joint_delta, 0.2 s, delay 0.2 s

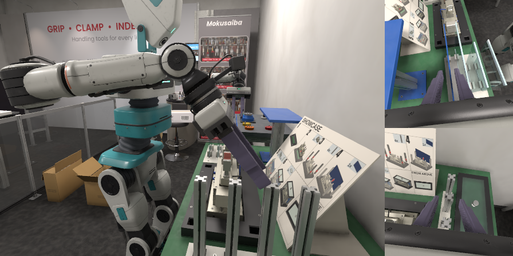R joints 79 79 -71 98 -98 61 12, 571 -447 1038, 61 8 -79, 14 -99 0, 54. L joints 76 75 -71 104 -62 73 -56, 442 253 1013, 9 -60 -79, -99 -14 0, 30. Torso joints 384. Base. Camera 568 -836 1223, -32 91 -25, 94 33 0

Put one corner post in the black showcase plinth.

R518469437460496454490500 L501500500500500501501500 B500500500
